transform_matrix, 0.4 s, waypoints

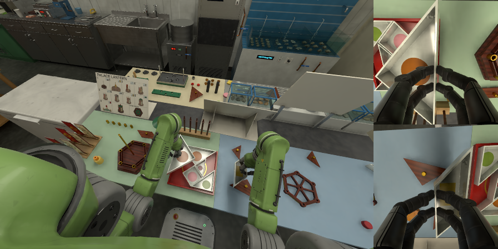R 392 -218 1000, -1 -1 -100, 0 100 -1, 0, tips 18 -7 145, 18 6 145, -18 6 145, -18 -6 145. L 394 160 1001, 0 0 -100, 0 100 0, 0, tips 19 6 145, 18 -7 146, -18 -7 145, -18 6 145. Base. Camera 104 20 1658, 59 14 -79, 24 -97 0
right matrix: -1.000 0.004 -0.005 0.392 0.004 1.000 -0.005 -0.218 0.005 -0.005 -1.000 1.000; gripper: 0.000; thumb: 0.018 -0.007 0.145; index: 0.018 0.006 0.145; middle: -0.018 0.006 0.145; ring: -0.018 -0.006 0.145
left matrix: -1.000 0.003 -0.002 0.394 0.003 1.000 0.002 0.160 0.002 0.002 -1.000 1.001; gripper: 0.000; thumb: 0.019 0.006 0.145; index: 0.018 -0.007 0.146; middle: -0.018 -0.007 0.145; ring: -0.018 0.006 0.145
base: 0.000 0.000 0.000

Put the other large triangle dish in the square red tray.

right matrix: -1.000 0.004 -0.006 0.392 0.004 1.000 -0.003 -0.218 0.006 -0.003 -1.000 1.000; thumb: 0.019 0.019 0.129; index: 0.018 -0.035 0.111; middle: -0.018 -0.034 0.113; ring: -0.018 0.034 0.113
left thumb: 0.019 -0.022 0.126; index: 0.018 0.036 0.108; middle: -0.018 0.033 0.114; ring: -0.018 -0.030 0.121
base: 0.001 0.014 0.000
